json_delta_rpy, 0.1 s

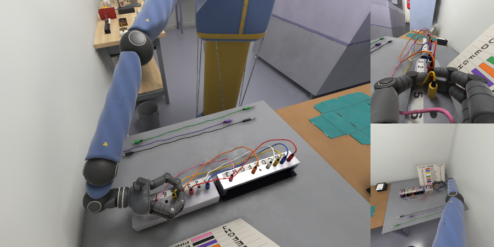R 957 -115 80, -31 91 -27, 92 36 13, 7, tips 0 -17 160, 15 12 159, -15 13 161. Base. Camera 1154 -40 652, -66 -17 -73, -19 98 -5

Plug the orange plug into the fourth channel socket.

{"arm": {"rotation": {"roll": -3.1, "pitch": -1.0, "yaw": -0.2}, "grip": 0.00}}
